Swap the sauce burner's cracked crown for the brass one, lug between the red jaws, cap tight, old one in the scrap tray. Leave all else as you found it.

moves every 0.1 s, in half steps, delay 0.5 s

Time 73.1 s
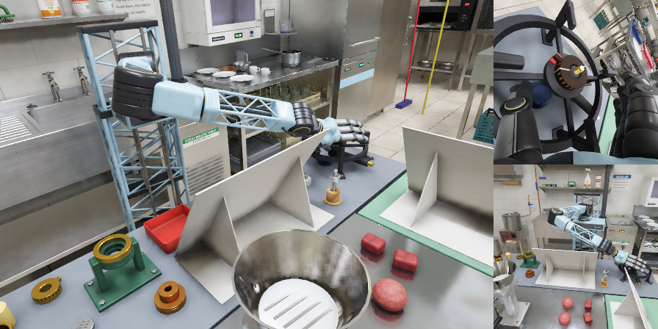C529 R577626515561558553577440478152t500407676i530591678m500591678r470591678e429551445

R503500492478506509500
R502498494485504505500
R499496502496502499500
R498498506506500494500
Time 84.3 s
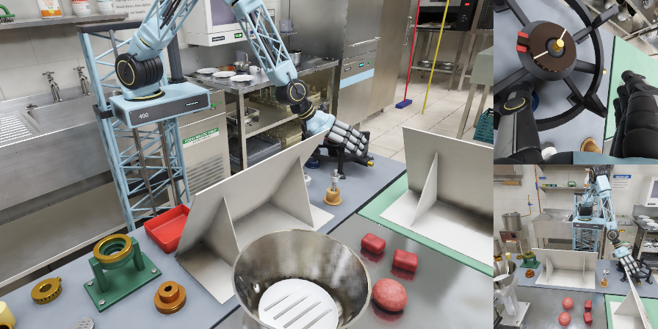C529 R573628503559580499564452440152t500408676i530591678m500591678r470591678e471475518

R503508492484504528500e524516515
R505510493487502529500e524522504
R506512496489500530500e525528490
R504512495493500525500e521528484
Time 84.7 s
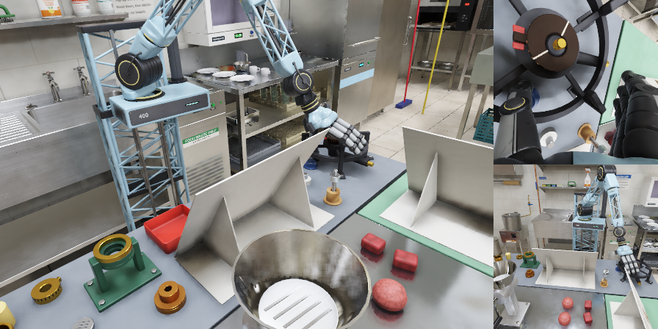C529 R572628502547587483567453443152t500408676i530591678m500591678r470591678e477472535

R502506494497500514500
hold
hold
hold
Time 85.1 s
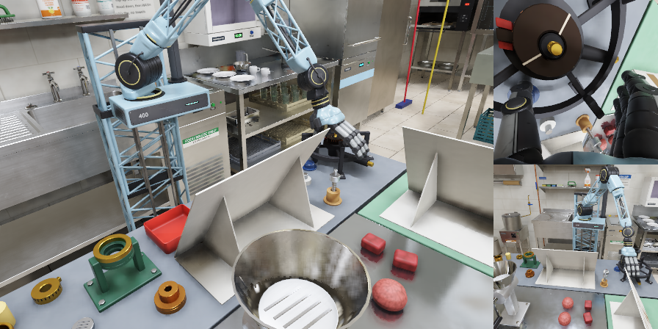C529 R572630501527592473576462447152t500407676i530591678m500591678r470591678e481475538

hold
R501480498503504499500
R501458496505510498500t500501500
R503440492510512497500
R502434488516512497500
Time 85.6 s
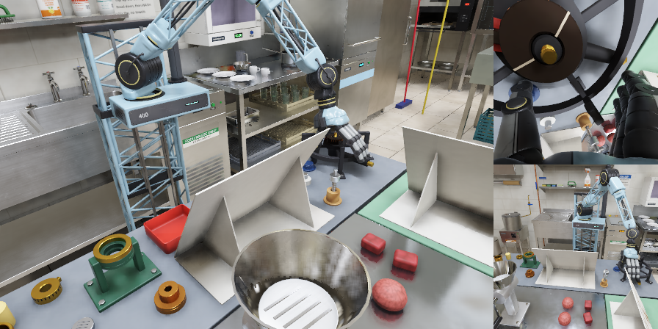C529 R572631500519594471579468447152t500407676i530591678m500591678r470591678e484479536

R497422478526510499500t500499500e446472443
R482416472536510500500e440470442
R452434481539512493500e426462450
R420466493539516486500e416456455
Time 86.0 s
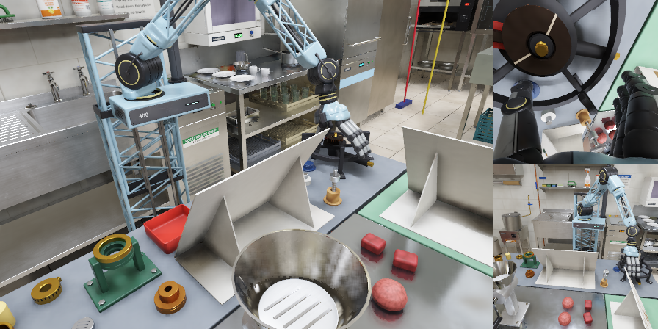C529 R573626500519594473576468443152t500408676i530591678m500591678r470591678e482477535

R406494502536518483500e417460460
R405510504532516482500e423468460
R408522507529514483500e430478454
R417520506527514484500e433486449
